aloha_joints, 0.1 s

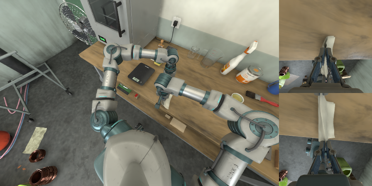R joints 121 -2 -97 100 -75 88 -99, 379 93 1018, 20 -14 -97, 29 -94 19, 3. L joints 117 40 -105 98 -65 77 70, 505 135 1012, -2 -23 -97, 27 -94 22, 4. Torso joints 305. Base. Camera 83 45 1588, 34 31 -89, 66 -75 0
[2.037, 0.694, -1.830, 1.712, -1.133, 1.342, 1.223, 0.04, 2.115, -0.027, -1.696, 1.748, -1.309, 1.536, -1.736, 0.03, 0.305, 0.000, 0.000, 0.000]

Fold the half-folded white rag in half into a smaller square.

[2.110, 0.691, -1.839, 1.735, -1.117, 1.438, 1.371, 0.00, 2.117, 0.032, -1.624, 1.784, -1.284, 1.518, -1.835, 0.00, 0.305, 0.000, 0.000, 0.000]
